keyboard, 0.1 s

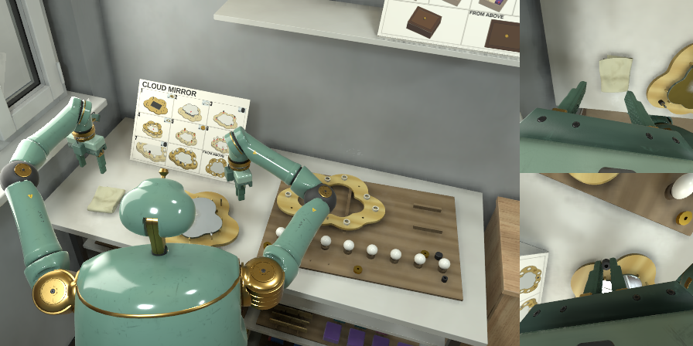R -40 1074 1158, 1 100 -1, 32 -1 -95, 14. L -518 1022 1226, 0 100 0, 92 0 -40, 70. Base. Camera 1163, 1 65 76, 100 -2 0

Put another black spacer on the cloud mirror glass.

R> a17 w6 q1 x14
